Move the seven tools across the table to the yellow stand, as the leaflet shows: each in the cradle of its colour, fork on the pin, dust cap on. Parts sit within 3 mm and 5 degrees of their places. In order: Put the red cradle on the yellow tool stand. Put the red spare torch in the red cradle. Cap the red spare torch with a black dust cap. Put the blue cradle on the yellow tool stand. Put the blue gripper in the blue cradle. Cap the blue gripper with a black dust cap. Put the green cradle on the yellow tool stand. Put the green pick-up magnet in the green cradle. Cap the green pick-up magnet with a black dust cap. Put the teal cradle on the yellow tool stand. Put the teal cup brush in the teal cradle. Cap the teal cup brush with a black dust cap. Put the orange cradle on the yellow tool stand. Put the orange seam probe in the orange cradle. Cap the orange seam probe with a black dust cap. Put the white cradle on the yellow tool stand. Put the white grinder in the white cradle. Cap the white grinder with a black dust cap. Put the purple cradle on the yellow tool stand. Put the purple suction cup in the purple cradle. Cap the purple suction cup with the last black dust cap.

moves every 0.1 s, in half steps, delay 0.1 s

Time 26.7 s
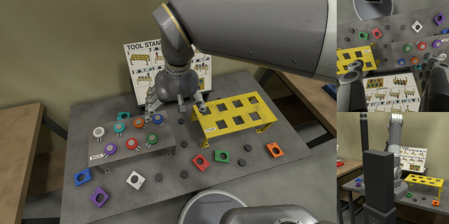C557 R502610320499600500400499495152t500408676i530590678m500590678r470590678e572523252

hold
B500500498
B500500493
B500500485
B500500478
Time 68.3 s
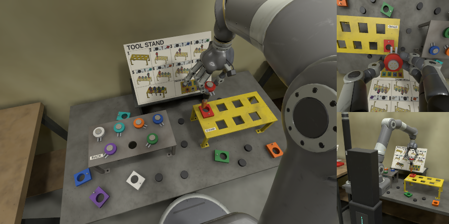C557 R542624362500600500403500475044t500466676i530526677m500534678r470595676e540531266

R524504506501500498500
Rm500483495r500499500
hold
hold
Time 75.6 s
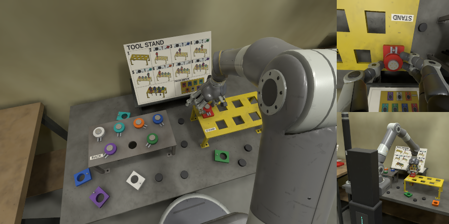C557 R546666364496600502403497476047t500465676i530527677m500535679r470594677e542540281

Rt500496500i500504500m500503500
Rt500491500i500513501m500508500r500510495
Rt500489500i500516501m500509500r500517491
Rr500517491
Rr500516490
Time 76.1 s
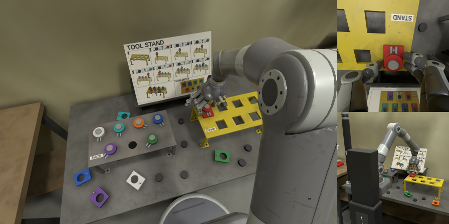C557 R546666364496600502403497476057t500460676i530535678m500540679r470598675e542540281

Ri500503500r500515489
Rr500512491
Ri500501500
Rr500503497
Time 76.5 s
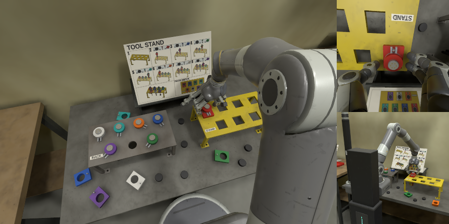C557 R546666364496600502403497476069t500453676i530545678m500545679r470621660e542540281

Rr500502498
Rr500503497
Rr500504496
hold
R501490498
R499476497
R495458487501498498500
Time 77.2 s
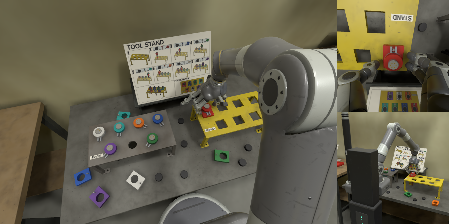C557 R546665364496600502403497476070t500453676i530545678m500545679r470622660e542540280

R490442474499494497500
R481444457497490497500r500505496
R472460444496486498500
R471478440496484498500r500503497
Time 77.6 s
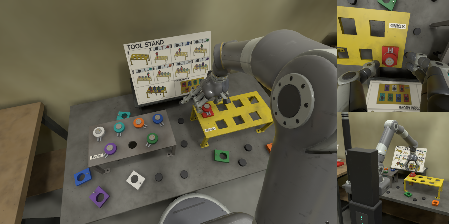C557 R544654358498600502404499472070t500452676i530545678m500545679r470622659e541534272

R474486443497486497500
R480490455497488497500
R484492467496492498500
R491494481
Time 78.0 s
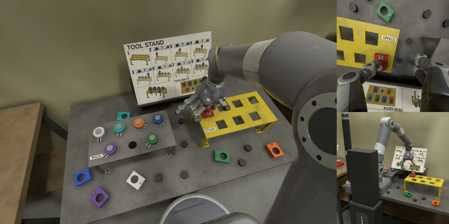C557 R538650346500600501408500462070t500452676i530545678m500545679r470625656e540528261

R497498492498498499500
hold
hold
hold
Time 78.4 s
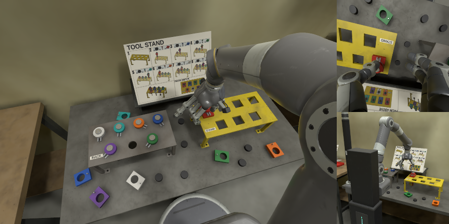C557 R537650343500600500409500460070t500452676i530545678m500545679r470625656e540527260

Rt500497501i500506501m500503500
Rt500485504i500524501m500515503
Rt500473504i500548496m500527502
Rt500463501i500559488m500538500
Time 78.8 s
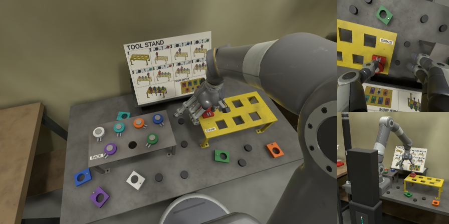C557 R537650343500600499408500460085t500445678i530558680m500554681r470625656e540528260

Rt500470498i500555480
Rt500481497i500532483m500520497
Rt500489497i500518488
Rt500492497i500508493
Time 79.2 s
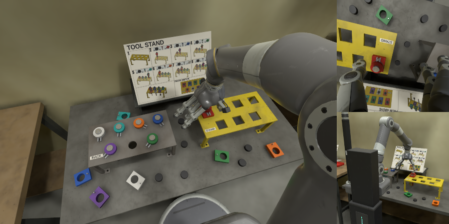C557 R537650343500600499408500460152t500413678i530618662m500588679r470625656e540528260

Rt500497498i500505496m500500499
R497502488500496500500t500508499m500491499
R491504470500490500500t500511499m500488499
R482506446500484500500t500511499m500489499
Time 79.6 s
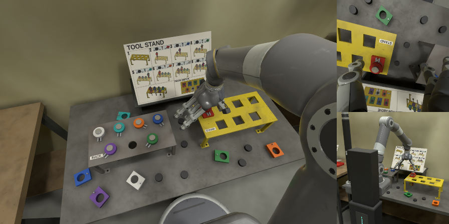C557 R537650341500600499409500458149t500413677i530625657m500584679r470625656e540527259

R473508425500476500500t500509499m500489499
R472508414500472500500t500508500m500488500
R472508414499472502500t500507500m500487500
R471512416497474501500t500507500m500487500
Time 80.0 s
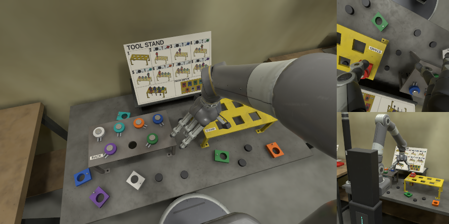C557 R531652324500600500419500441123t500424676i530625657m500570678r470625656e540523248

R471518416497474501500t500507500m500487500
R470526417500472500500t500507500m500487500
R470534422500472500500t500508500m500487501
R474544430497478501500t500509500m500487496
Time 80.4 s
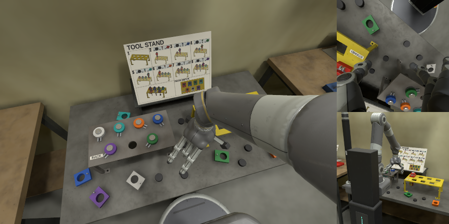C557 R524657306500600500434500425100t500431676i530625657m500554678r470625656e541520236

R476556440497488501500t500510500m500488491
R478566449499494502500t500510500m500488485
R481572457t500510500
R485578465t500510500m500496493
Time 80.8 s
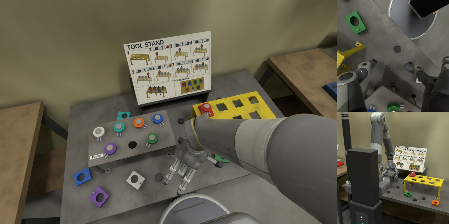C557 R519670293500600499441499420073t500441676i530625657m500538667r470625656e539520237

R488584477498500499500t500510498m500498495
R492580488t500511492m500498497
R496570494t500512487
R499556497t500512484
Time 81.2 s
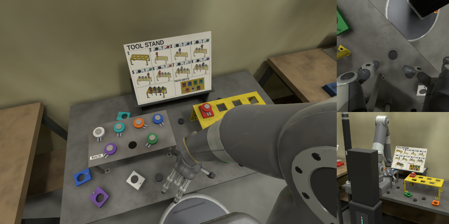C557 R517688288501600498441499420057t500454672i530625657m500534660r470625656e533526254

R500540500t500508495i500498501m500496498r500498502
R502522501502500501500t500499500i500500501m500500499r500499501
R503508499t500500497m500501500
Rt500501497m500500501
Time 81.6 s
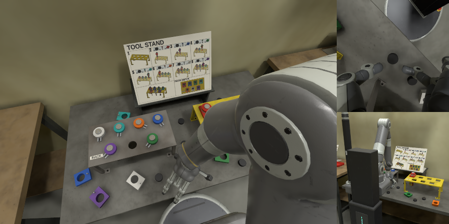C557 R517696288500600499441499420047t500462663i530624657m500532659r470624657e528531265

Rt500502500i500497503m500494499r500496503
Rt500498501i500501500m500500501r500501499
Rt500500499m500500499r500501499
Rt500500497m500504501
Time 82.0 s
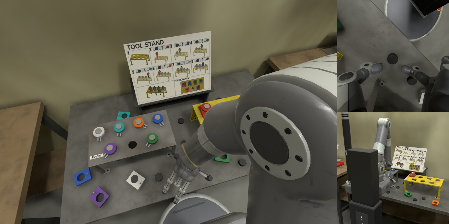C557 R517696288500600499441499420044t500463661i530624657m500531660r470623658e528531265

R500504500r500501499
R500508500
R497514501
R498520499
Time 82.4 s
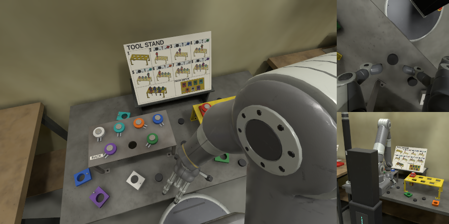C557 R517697288500600499441499420047t500464658i530623658m500534660r470624657e528532266

R500524500502500501500
R500524500
R499518497
R499512497
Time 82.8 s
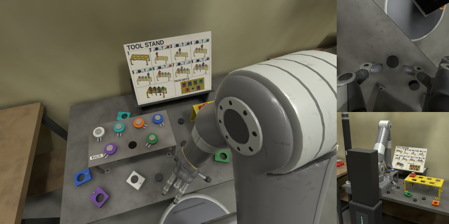C557 R517703288500600500441500420047t500464658i530623658m500534660r470624657e525536271

R500506500
hold
hold
R500500500
R500504500
